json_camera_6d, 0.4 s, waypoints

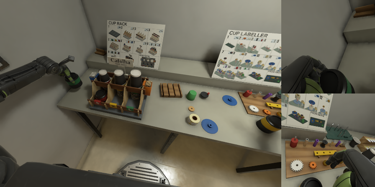R 713 85 489, -3 52 86, 80 -50 33, 76, tips 15 2 125, 23 92 126, 7 92 126, -10 40 66, -22 39 59. L -460 -108 716, 8 53 85, 54 69 -48, 53, tips 15 -1 125, 15 -94 126, 6 -44 63, -10 -41 57, -21 -41 51. Base. Head 8 50. Camera 601, 0 -64 -77
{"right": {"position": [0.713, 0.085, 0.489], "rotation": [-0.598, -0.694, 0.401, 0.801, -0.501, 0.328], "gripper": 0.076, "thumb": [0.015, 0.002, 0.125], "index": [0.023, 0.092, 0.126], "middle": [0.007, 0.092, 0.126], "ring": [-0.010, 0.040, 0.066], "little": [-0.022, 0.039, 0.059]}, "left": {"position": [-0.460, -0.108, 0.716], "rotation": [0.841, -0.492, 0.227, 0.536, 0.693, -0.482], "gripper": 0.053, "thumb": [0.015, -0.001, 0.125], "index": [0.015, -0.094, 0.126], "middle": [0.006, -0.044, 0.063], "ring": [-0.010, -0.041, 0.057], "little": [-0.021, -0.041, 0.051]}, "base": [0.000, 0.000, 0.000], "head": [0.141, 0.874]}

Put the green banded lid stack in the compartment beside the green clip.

{"right": {"position": [0.714, 0.085, 0.489], "rotation": [-0.598, -0.694, 0.401, 0.801, -0.501, 0.328], "gripper": 0.076, "thumb": [0.015, 0.001, 0.125], "index": [0.023, 0.092, 0.126], "middle": [0.007, 0.092, 0.126], "ring": [-0.010, 0.040, 0.066], "little": [-0.021, 0.039, 0.059]}, "left": {"position": [-0.440, -0.131, 0.657], "rotation": [0.841, -0.490, 0.230, 0.535, 0.690, -0.487], "gripper": 0.038, "thumb": [0.015, -0.014, 0.125], "index": [0.015, -0.083, 0.127], "middle": [0.006, -0.045, 0.063], "ring": [-0.010, -0.041, 0.057], "little": [-0.021, -0.041, 0.052]}, "base": [0.000, 0.000, 0.000], "head": [0.142, 0.873]}
